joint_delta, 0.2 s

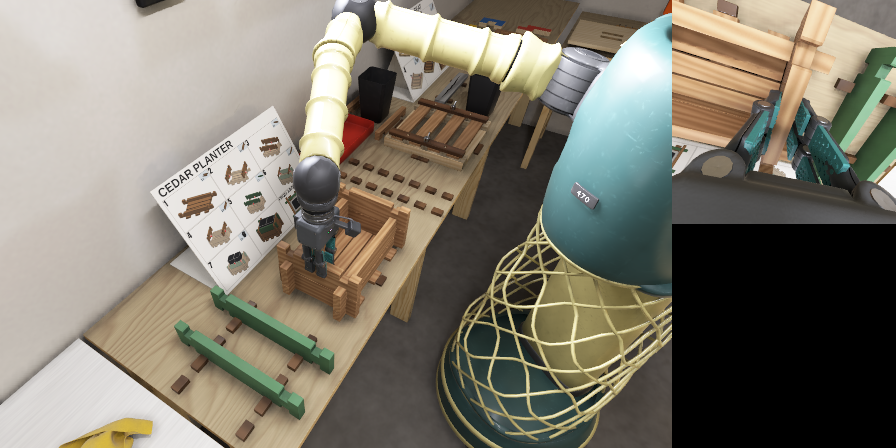R joints 104 43 68 108 96 75 -64, 717 -156 137, 0 0 -100, 80 59 0, 20. Torso joints 694. Camera 915 410 854, -27 -65 -71, -92 38 0

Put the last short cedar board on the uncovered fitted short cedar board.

R499500500500500499500516
